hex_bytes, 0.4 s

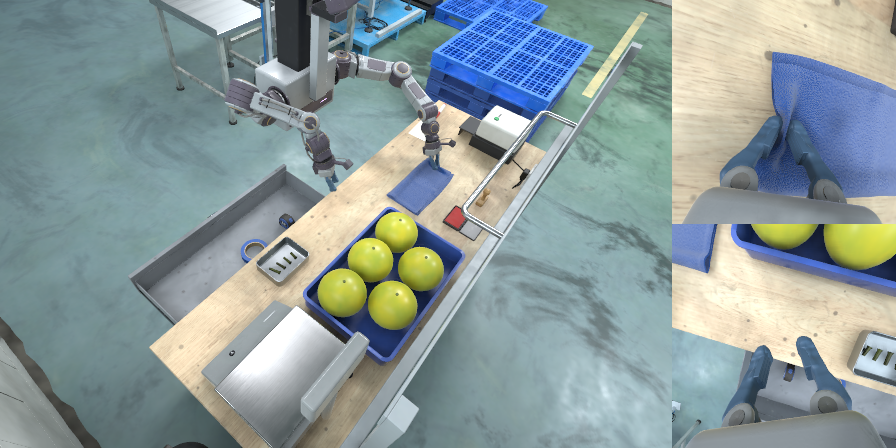R 62 952 925, 34 94 -5, -15 0 -99, 28. L 537 1149 1256, 32 85 -43, -64 -14 -75, 5. Base. Camera 2069, 6 79 62, 100 -7 0

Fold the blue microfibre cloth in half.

8008008008008008009D3973ACC58E91B8138A9FFF800800800
